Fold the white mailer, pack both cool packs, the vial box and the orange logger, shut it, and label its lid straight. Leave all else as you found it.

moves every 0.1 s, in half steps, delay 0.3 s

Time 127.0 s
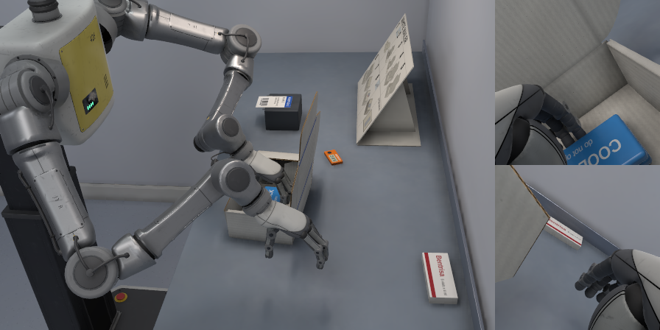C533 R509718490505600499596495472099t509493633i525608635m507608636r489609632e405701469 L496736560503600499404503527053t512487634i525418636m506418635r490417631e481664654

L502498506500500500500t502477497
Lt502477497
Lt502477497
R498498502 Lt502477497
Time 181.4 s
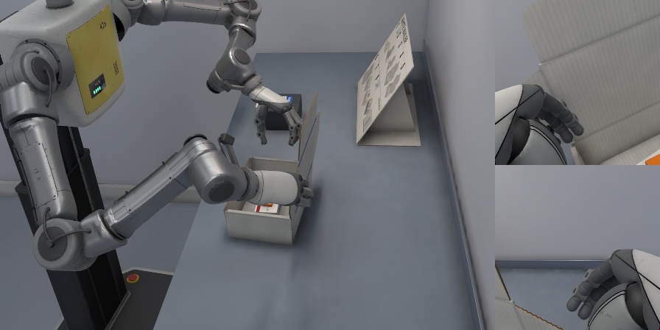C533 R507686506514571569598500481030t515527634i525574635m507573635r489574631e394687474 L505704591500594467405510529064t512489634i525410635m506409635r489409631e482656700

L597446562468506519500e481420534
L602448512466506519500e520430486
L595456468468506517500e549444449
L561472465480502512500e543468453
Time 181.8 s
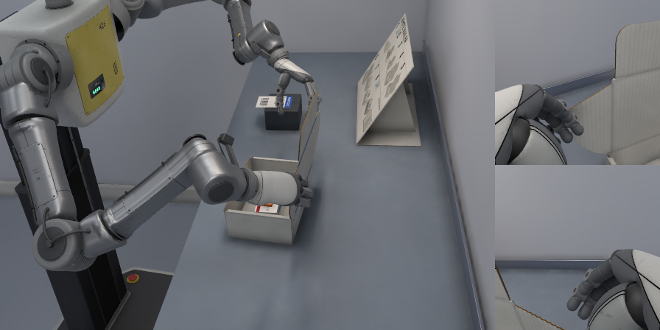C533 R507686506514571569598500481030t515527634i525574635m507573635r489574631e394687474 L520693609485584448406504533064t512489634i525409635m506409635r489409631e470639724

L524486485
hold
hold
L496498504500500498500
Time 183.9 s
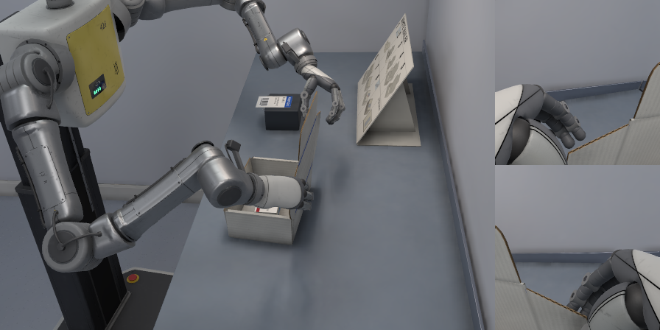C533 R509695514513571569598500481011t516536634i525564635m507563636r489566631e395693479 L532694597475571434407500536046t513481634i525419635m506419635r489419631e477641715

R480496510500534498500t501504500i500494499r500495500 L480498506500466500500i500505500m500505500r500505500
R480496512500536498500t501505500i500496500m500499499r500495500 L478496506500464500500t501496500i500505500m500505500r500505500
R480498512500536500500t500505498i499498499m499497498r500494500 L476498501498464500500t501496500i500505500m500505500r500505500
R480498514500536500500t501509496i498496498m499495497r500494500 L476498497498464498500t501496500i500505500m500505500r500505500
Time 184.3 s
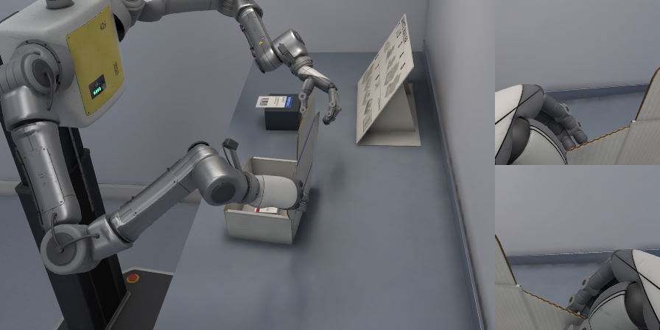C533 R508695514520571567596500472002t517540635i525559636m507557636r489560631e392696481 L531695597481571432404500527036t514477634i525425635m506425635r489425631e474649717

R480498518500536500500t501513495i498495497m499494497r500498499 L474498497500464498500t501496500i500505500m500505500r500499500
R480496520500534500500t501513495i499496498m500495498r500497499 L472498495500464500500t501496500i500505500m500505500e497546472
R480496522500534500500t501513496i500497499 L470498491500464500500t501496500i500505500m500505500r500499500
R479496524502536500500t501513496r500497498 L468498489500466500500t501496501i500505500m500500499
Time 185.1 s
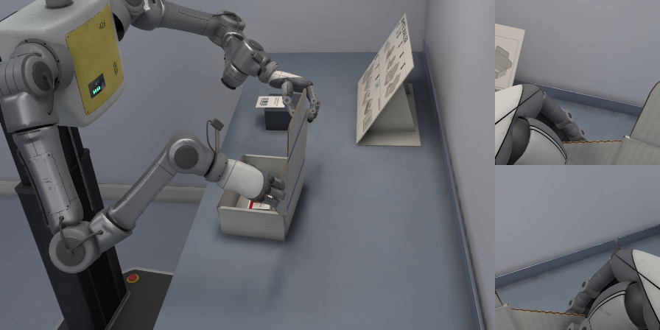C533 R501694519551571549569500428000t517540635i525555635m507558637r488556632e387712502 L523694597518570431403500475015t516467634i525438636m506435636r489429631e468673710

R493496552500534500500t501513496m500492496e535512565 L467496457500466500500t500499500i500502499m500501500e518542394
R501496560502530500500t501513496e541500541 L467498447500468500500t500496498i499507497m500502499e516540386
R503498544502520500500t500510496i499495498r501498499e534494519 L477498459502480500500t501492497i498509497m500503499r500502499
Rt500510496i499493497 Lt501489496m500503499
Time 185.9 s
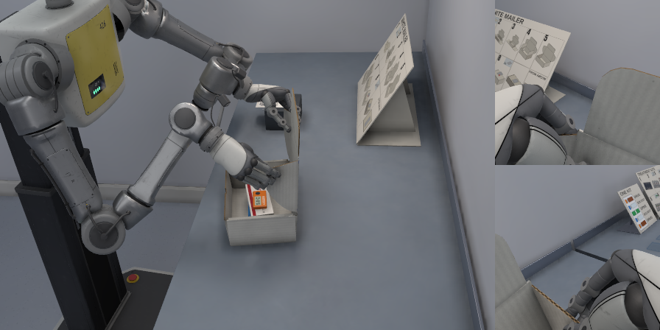C533 R499694532567570524534500406000t517541634i524559636m507555636r489552630e395718522 L514693586543571444421499439006t516462634i525444636m506436635r489430631e472688680

R488506504500484500500t500511496 L472502501500488498500t501489497i499504499m500501499
R476512503498472498500t500511496 L446502501500480496500t500490497m500502499r500501500e461558445
R468516503498470498500t500511496 L432504499500474496500t500490497r500501500e386626404
R468518503500472498500t500512496r500501500 L434508501500474498500t500491497e336646382
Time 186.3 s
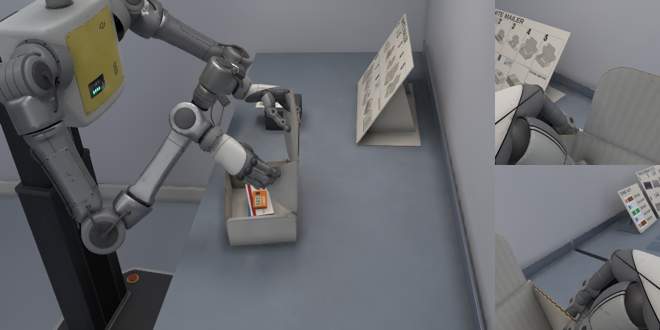C533 R499694533567570524534500406000t517541634i525559636m507555635r489553630e395718522 L513693586543571444421499438004t517461634i525446635m506436635r489429631e472688680

R464526503500478498500t500512496m499498499 L438518505500478498500t500491497r500503499e360602413
R458538505500488496500t500512496 L440530505500484496500t500491497i499503499m500504498e409554462
R458546509500492496500t500512496 L446544505500492494500t500491497i499501499e434532501
R464550511498492496500t499512496 L452556505500498492500t501490497i499503499m499503499r499503499e424534518
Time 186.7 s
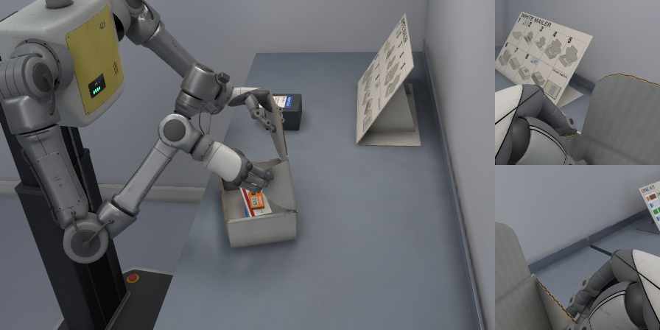C533 R493697533562569536552498414001t517541634i525560636m507555635r489554630e382719514 L500694588553570452433500426004t517461634i525447635m507435635r489426632e446713661

R470554509496490498500t499512496r500501500 L458562505502506496500e421532526
R474554505496486504500t499512496m500499500 L464562503506510502500t501488496r499502500e421528526
R480552504494484514500t499512496 L474562503508512514500e438518519
R488552504493486524500t499512496 L482566502509512526500t501487496m499507498r498503499
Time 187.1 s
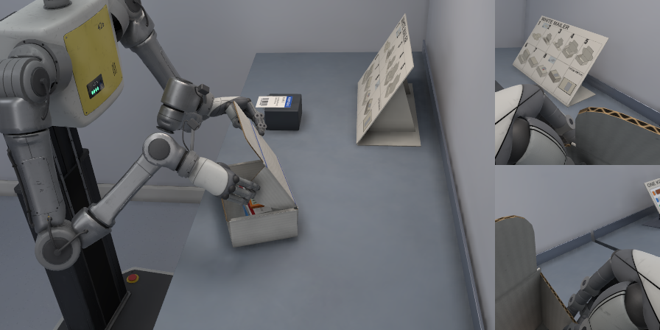C533 R485705534563567538555496417001t517541634i525561636m506555635r489554630e369720514 L491700589559567454436504423006t516463634i524448634m507434635r490424631e435718662

R496540506494490522500t499512496 L492562502507508528500t501488497r497504499
R504524508496494514500t499512496m500498498r500502501 L500552506501504526500t501489498r495503499
Rt500513496 Lt501489497r494501499
R506512508t500514495r499504502 Lt501488497i497507497
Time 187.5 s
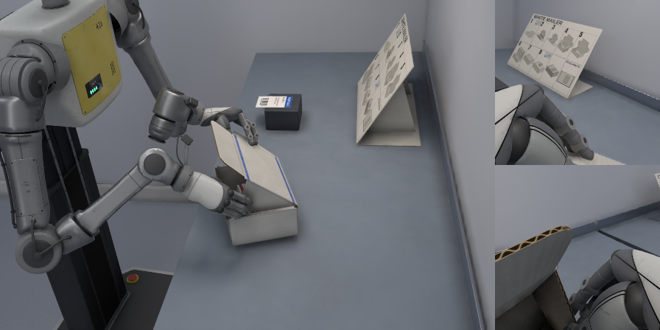C533 R479716533553574541562498422002t517540635i525562637m506554635r489554630e362718509 L483708589553571454429508430012t517462633i526445636m511423637r494413632e425721666

Rt500514495 Lt501487497r496501500
Rt500515495i499489497r499505502 Lt501488498
R504508506t501520493i499487496m500498500r499504502 L504532508t501483496i496510496m495517496
R502502502500496506500t501521493i498487495r499505502 L504516506497498528500t502482495i496511496
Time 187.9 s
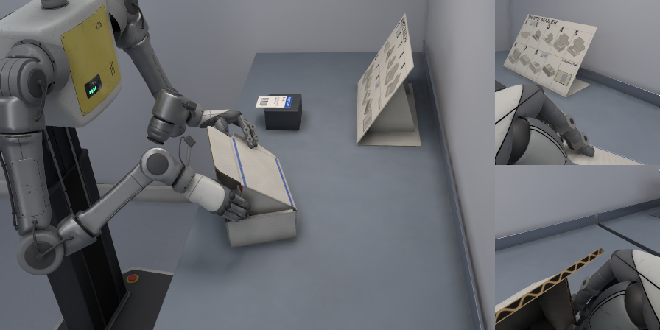C533 R479717533551576540563499422002t516538635i525561636m506552633r489554629e364718508 L483709588553571454428509431014t516463633i526444636m512422637r492409631e424721667

R502498500t501521493 L504504504497498530500t502483495r497502500
R500496502500496506500t500519493m500498499r500501501 L502496500495500528500t501485495
R498500504500500504500t500519493 L504498502497502524500t501486496
R496506508500506504500t500518493 L512500504498506520500t501487497e512496492
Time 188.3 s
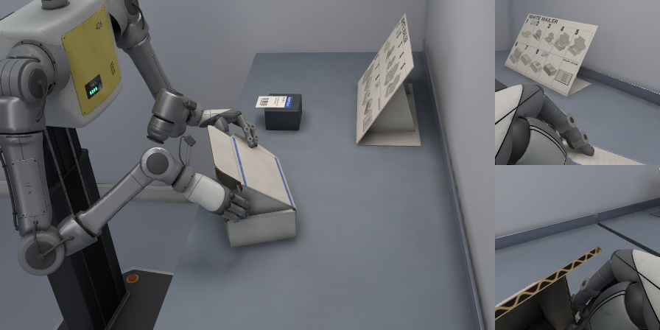C533 R479716533549577540563500423001t517539635i525561637m506552634r489558630e364718507 L483708589551573454428507431012t517460633i526442636m511421638r491408631e425722664

R494508516500514502500t500517494i498486495m500496498r500499499 L528504507498516518500t501487497r499503500e524492513
R496510520500520502500t500516494m499494497r500499499 L544506507498524516500t500487496i497512495e531488529
R497514524500526502500t500515495r500499500 L556508503500530516500t500487496r500502500e537482539
R497514524500532504500t500515495 L566508497500534516500t500487496e543476543
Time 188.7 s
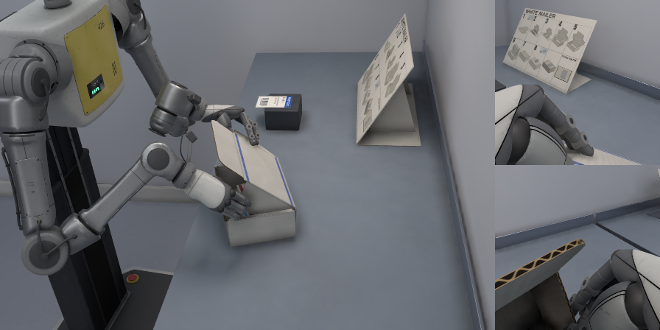C533 R479714533550577539560501420001t517541634i525562637m506555635r489557631e366719510 L485706589546575452425504434011t517459633i526442636m510422638r489409631e428721666

R497514524500532504500t499515495 L566510493500534514500t500488496r500502500e547474541
R500514522500530504500t499515495e525510547 L560510489500532514500t500488496r500502500e549474535
R500514518500524502500t499515495r500499500e526504521 L548510487502528514500t500488496
R502514514500518502500t499515495e522500508 L536508487502522514500t499488496
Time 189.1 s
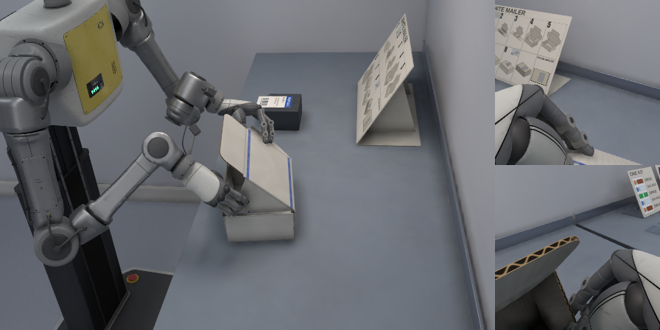C533 R478714536557577529544501410000t517542634i525562637m505554635r489556631e368722520 L495706590536576445414503449010t517458632i526442636m510422638r489410631e434718674

R500512508500510502500t499515495e514500504 L522508486502512514500t499487496
R500512504t499515495m500493497r500499500e504498502 Lt499488496
Rt499515495e500498500 Lt499488496
Rt499515495 Lt499488496
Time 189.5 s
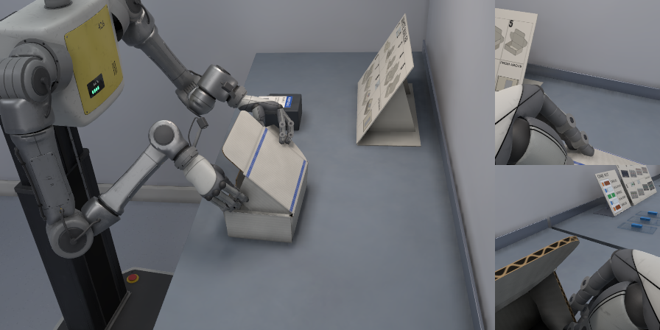C533 R479714539561577517526500403000t517542634i525562637m505554634r489555631e374724527 L505706589524576439406503467010t517458632i526443636m510422638r489410631e441713682

Rt499515494i498485494r500499500 Lt499489497i497511496m497514496
R500506502500490496500t499515494 L498500496504498512500t499495499i498505499m498507499r500501500
R500494500500482488500t499515495i498486495m500493496 L500488504502492510500t500501500i500499500m500500501r500499500
R504484502498476482500t499515495r500499500 L504478512498484508500m500499500
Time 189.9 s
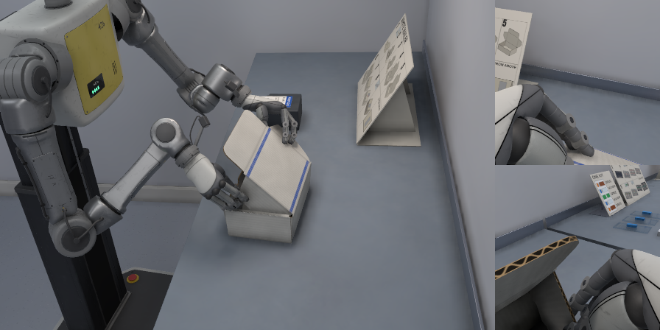C533 R479714539562577515524500403000t517542634i525562637m505554635r489555631e374724528 L506706589523575438405503468010t517458632i526443636m510422638r489410631e441712683

R508478506496472480500t499516495 L506470516496478504500i500498500r500499500
R512470506500482482500t499516495m501494497e491490462 L516468520496490502500t500500499i500498500m500498500r500499500
R514462502504494488500t499516494r500499500e516494486 L527470525494508500500t500500499i500498500m500497500r500498500
R522456498504504496500t499518494e544496503 L539474533494520498500t499504500i500494500m500495499r499494500
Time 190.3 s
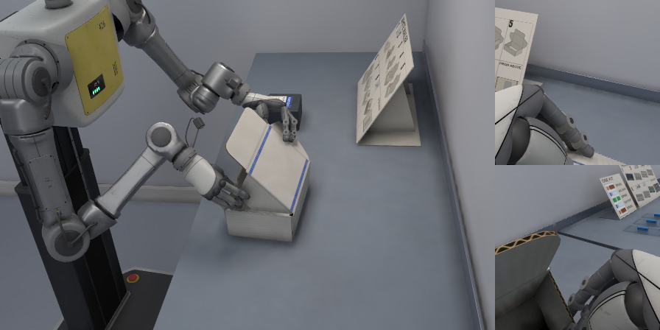C533 R479712539565573520532498405001t517541634i526562637m505553634r489554631e370723523 L507704590526575439407501463012t517460633i526442636m509422639r489409631e441713682

R528456495502506502500t500519493 L545478537494524498500t498510500i499488499m499496497r499491500
R532456493502504506500t500519493m499495497r500499500 L547480531496524500500t498515500i499486499m498496497r500490500
R534458491t500519493i497490496 L548482523498522500500t497518500i499482500m498495499r500490500e533458551
R532464491502498504500t500518494 L542484513500516498500t498515500i500484500m498492499r500491500e531462537
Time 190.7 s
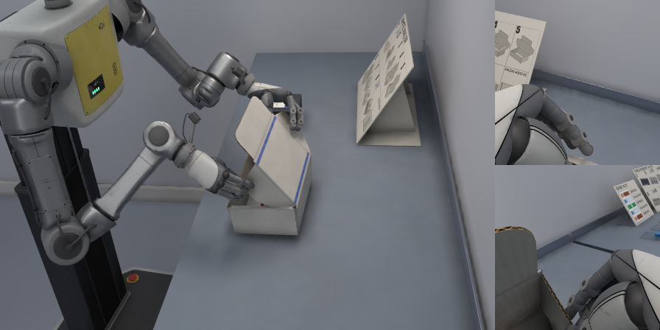C533 R483705539569568525536496407002t516538635i526559636m507553634r489552631e374722520 L513698595525572435407500465022t516467633i526439636m509418638r489406631e444710686

R528472489t499517494m500494497r500499500 L534488505500512498500t499506501m499495500
R518480492502500502500t499517494i499492497 L522492502t500499501m499499500r500498500
Rt499517494 Lm500502500r500501500
Rt499517494r500499500 Lm500503500r500502500
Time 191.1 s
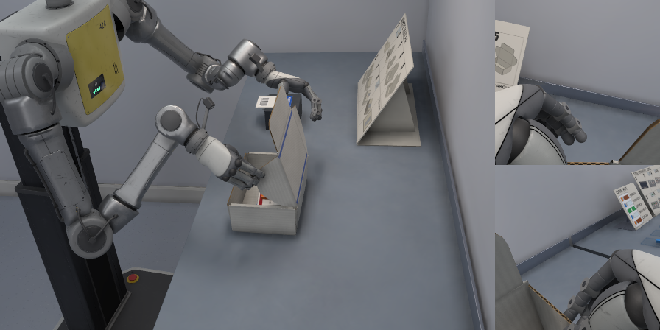C533 R491697538567570524535499406000t517540634i524557635m506553634r489552631e388720521 L522695600515571431402500479055t513486634i525418636m507412636r489392631e449702697

Rt499517494m500493496 Lm500503499r500503500
Rt499517494i499494497 L498498498500502500500
Rt499517494r500499499 L498500498m500502500r500503500
Rt499517494i499494498
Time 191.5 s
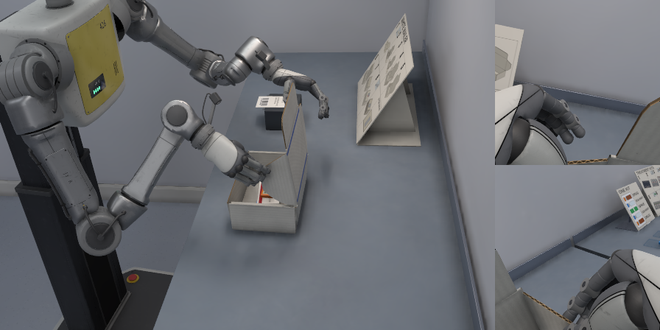C533 R494694537566571525535500406000t517540634i525556635m506554634r489551631e393718522 L525694600513571431402500482057t513485635i525414635m507411636r489391631e451700698

Rt499517494i499495498 Lr500503500
Rt499517494m498492496 L494498506i499502500m500502500
Rt499517494 L481498526500504500500t500497499i499505500m500505500r500505500
Rt499517494 L473498541500508500500i500505500m500505500r500505500
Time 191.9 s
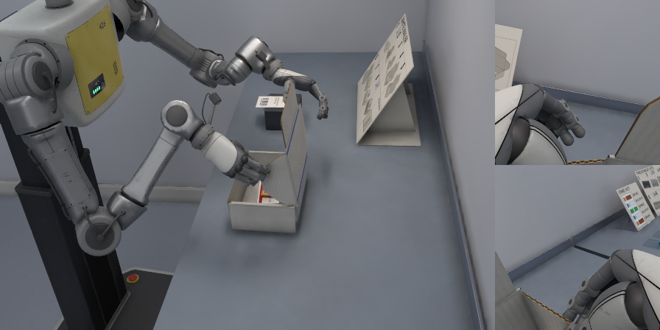C533 R494695537566571524535500406000t517540634i525556635m508554634r489549630e392718521 L525695600512571430402500483055t513485635i525414635m506414635r489395631e451700698

Rt499517494 L475498539500510500500t501497500i500505500m500505500r500505500
Rt499517494 L481500526t500497500i500505500m500505500r500505500
Rt499517494 Lt500497500i500505500m500505500r500505500
Rt499517494 L496498500t501497500i500505500m500505500r500505500
